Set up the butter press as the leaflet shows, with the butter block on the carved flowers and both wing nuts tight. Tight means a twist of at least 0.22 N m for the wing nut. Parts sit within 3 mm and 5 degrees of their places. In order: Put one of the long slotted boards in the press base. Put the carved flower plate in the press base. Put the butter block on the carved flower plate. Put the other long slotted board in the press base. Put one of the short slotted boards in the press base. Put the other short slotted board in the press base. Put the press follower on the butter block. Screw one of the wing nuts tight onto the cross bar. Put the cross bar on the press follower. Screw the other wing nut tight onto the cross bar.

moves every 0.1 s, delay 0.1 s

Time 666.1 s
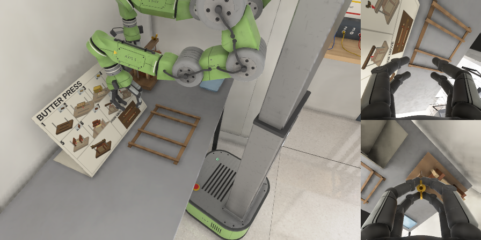C546 R446655508499600500464500593000t518494645i518507646m482507646r482494646e522591495 L451660428526596489597474497046t518530646i518469647m482469646r482531646e508605412

R502501500
R501500500
hold
R502499500
hold
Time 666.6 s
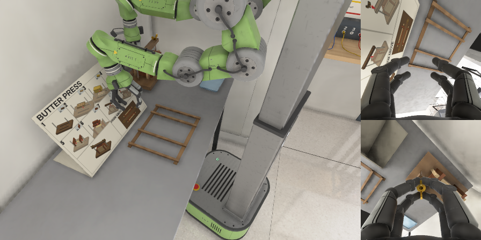C546 R446655508500600500464500593000t518494645i518507646m482507646r482494646e522591495 L451660428526596489597474497046t518530646i518469647m482469646r482531646e508605412

hold
R502501500
R502503500
R502503500
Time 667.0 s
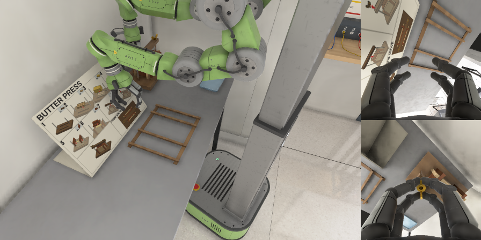C546 R446656508499600500464500593000t518494645i518507646m482507646r482494646e522591495 L451660428526596489597474497046t518530646i518469647m482469646r482531646e508605412

R501503500
R501504500
R502504500
hold
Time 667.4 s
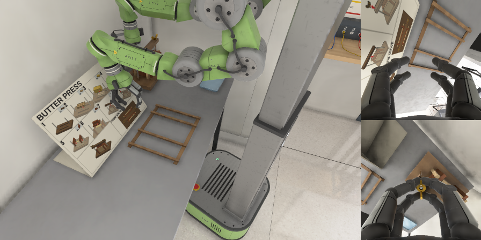C546 R446657508499600500464500593000t518494645i518507646m482507646r482494646e522592495 L452660428526596489597474497046t518530646i518469647m482469646r482531646e508605412

hold
hold
R502503500500522500500
R502503500500543500500
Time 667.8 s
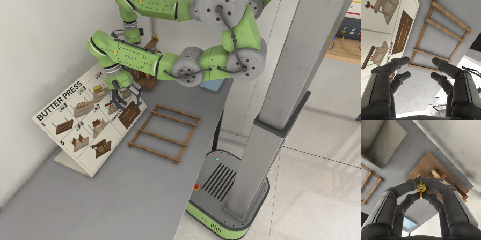C546 R446657508499600501475499597000t518494645i518507646m482507646r482494646e522592495 L452660428526596489597474497046t518530646i518469647m482469646r482531646e508605412

R502503500500552500500
R502503500499553500500
R502503500499554500500i500459469m500458467
R502503500500554500500
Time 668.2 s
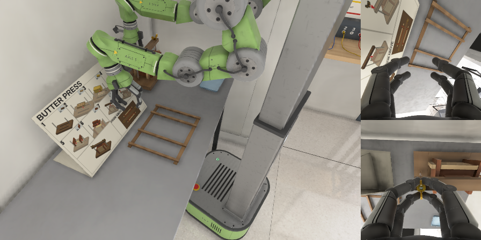C546 R446657508500600500549500587000t518494645i518507646m482507646r482494646e522595495 L452660428526596489597474497046t518530646i518469647m482469646r482531646e508605412

R502502499500554500500
R503502499500554500500
R503502499500554500500
R503502499500554500500
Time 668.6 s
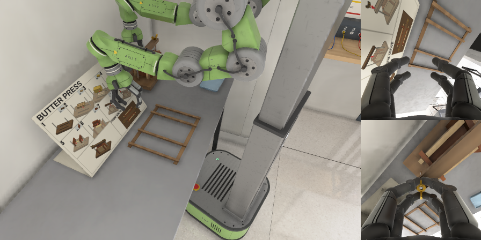C546 R446657508500600501596500527000t518494645i518507646m482507646r482494646e522598495 L451660428526596489597474497046t518530646i518469647m482469646r482531646e508605412

R503502499500554500500
R503502499500554500500
R502502498500554500500
R502502498500554500500
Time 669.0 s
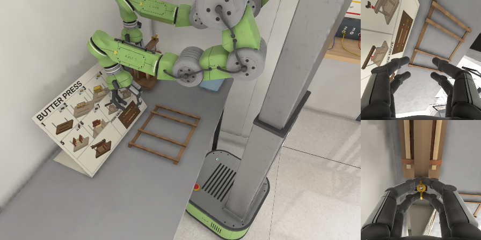C546 R445657507500600501588500452000t518494645i518507646m482507646r482494646e522600495 L451660428526596489597474497046t518530646i518469647m482469646r482531646e508605412

R502502498500554500500
R502502498499554500500
R503502498499554500500
R503502498500554499500
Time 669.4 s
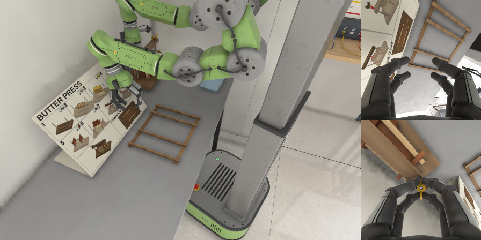C546 R445657508500600500529500404000t518494645i518507646m482507646r482494646e522602495 L452660428526596489597474497046t518530646i518469647m482469646r482531646e508605412

R502502498500554499500
R502502498500554500500
R502502499500554500500
R502502499499554500500
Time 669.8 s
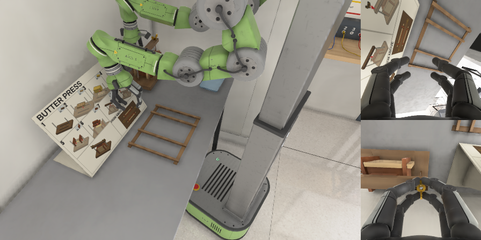C546 R445657508500600500453500412000t518494645i518507646m482507646r482494646e521603495 L452660428525596489597474497046t518530646i518469647m482469646r482531646e508605412

R502502499499553500500
R502502499500554500500
R502501499500554500500
R502501499500554500500
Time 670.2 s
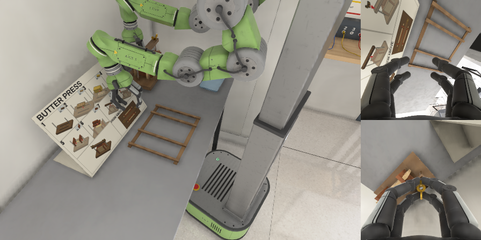C546 R445658509500600500404500471000t518494645i518507646m482507646r482494646e521604495 L452660428526596489597474497046t518530646i518469647m482469646r482531646e508605412

R502501499500554500500
R502501499500553500500
R502501499499553500500
R502501499499551500500
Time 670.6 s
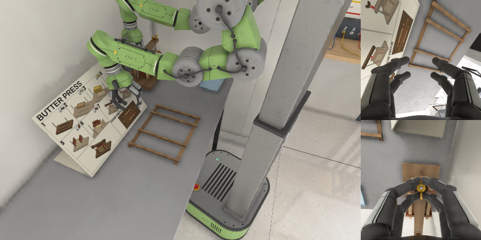C546 R445658509499600500411500546000t518494645i518507646m482507646r482494646e521604495 L451660428526596489597474497046t518530646i518469647m482469646r482531646e508605412

R502501499500532500500
R502501499500512500500
hold
hold
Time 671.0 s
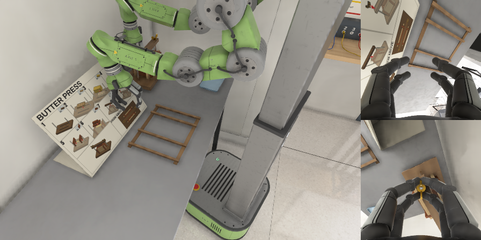C546 R446658509499600500428499569000t518493646i518507646m482507646r482494646e521605495 L452660428526596489597474497046t518530646i518469647m482469646r482531646e508605412

Rt500515492i500477488m500476487r500523487
Rt500501500i500499500m500499500r500501500
Rt500499500i500501500m500501500r500499500
Rt500499500i500501500m500501500r500499500
Rt500498499i500501499m500501499r500499499
R502501500t500498499i500501499m500501499r500498499
R502500500500501500500t500491500i500508500m500508500r500489500
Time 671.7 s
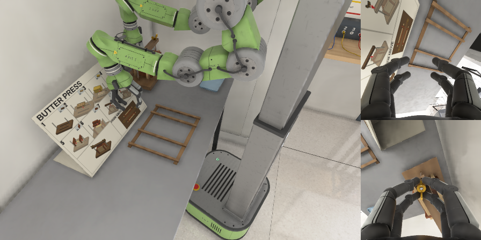C546 R446658508500600500428500569004t518491645i518510646m482510646r482491646e521605495 L451660428526596489597474497046t518530646i518469647m482469646r482531646e508605412

Rt500485501i500516500m500516500r500484501
Rt500482501i500519500m500519500r500481501
Ri500513500m500513500
Rr500493500
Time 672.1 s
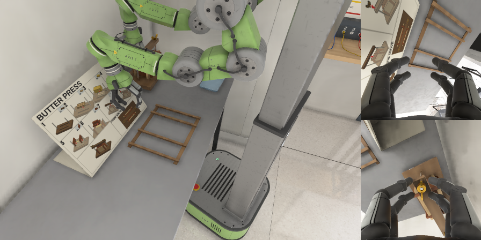C546 R446658508500600500428500570039t518472646i518528646m482528646r482473647e521605495 L451660428526596489597474497046t518530646i518469647m482469646r482531646e508605412

hold
R502498501500496500500
R502497501500488500500
R502497500500475500500
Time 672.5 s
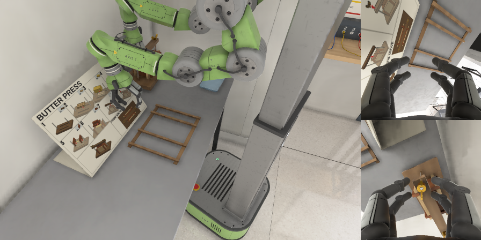C546 R446658509500600500423500564043t518471646i518529646m482530646r482471647e521605495 L451660428526596489597474497046t518530646i518469647m482469646r482531646e508605412

R501497500500460500500
R501498500500451500500
R502500500500447500500
R502500500500447500500
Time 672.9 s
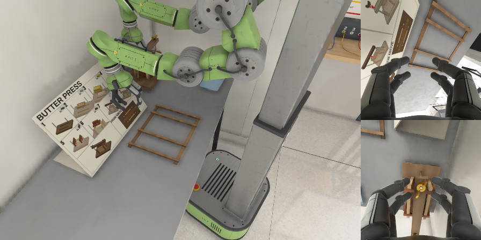C546 R445657508500600500400500503043t518471646i518529646m482530646r482471647e521604495 L451660428526596489597474497046t518530646i518469647m482469646r482531646e508605412

R502500501500447500500
R502499501500447500500
R502499500500447500500
R502499500500447500500
